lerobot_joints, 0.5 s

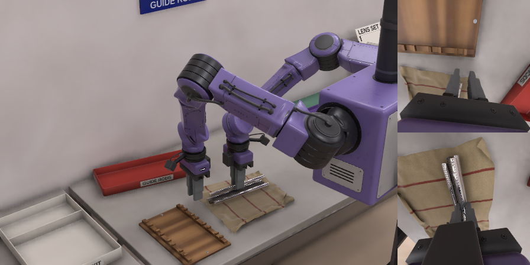R joints 96 -3 56 78 -56 -68 17, 462 63 834, -1 0 -100, 97 -24 -1, 12. L joints 118 22 25 97 -46 -45 -48, 503 205 846, 0 0 -100, 97 -24 0, 22. Torso joints 785. Base. Camera -566 1211 1815, 64 -61 -46, -70 -71 -2
{"right_j1.pos": 96.0, "right_j2.pos": -2.9, "right_j3.pos": 55.7, "right_j4.pos": 77.7, "right_j5.pos": -55.7, "right_j6.pos": -68.2, "right_j7.pos": 16.7, "right_grip.pos": 13, "left_j1.pos": 117.9, "left_j2.pos": 22.0, "left_j3.pos": 25.1, "left_j4.pos": 97.4, "left_j5.pos": -45.9, "left_j6.pos": -45.2, "left_j7.pos": -48.2, "left_grip.pos": 23, "t1.pos": 784.8, "forward.pos": 0.0, "left.pos": 0.0, "turn_left.pos": 0.0}

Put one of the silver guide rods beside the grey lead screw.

{"right_j1.pos": 94.3, "right_j2.pos": -3.7, "right_j3.pos": 56.0, "right_j4.pos": 76.4, "right_j5.pos": -56.8, "right_j6.pos": -68.5, "right_j7.pos": 17.2, "right_grip.pos": 28, "left_j1.pos": 117.9, "left_j2.pos": 22.0, "left_j3.pos": 25.1, "left_j4.pos": 97.5, "left_j5.pos": -46.0, "left_j6.pos": -45.1, "left_j7.pos": -48.2, "left_grip.pos": 23, "t1.pos": 785.0, "forward.pos": -0.2, "left.pos": 0.0, "turn_left.pos": 0.0}
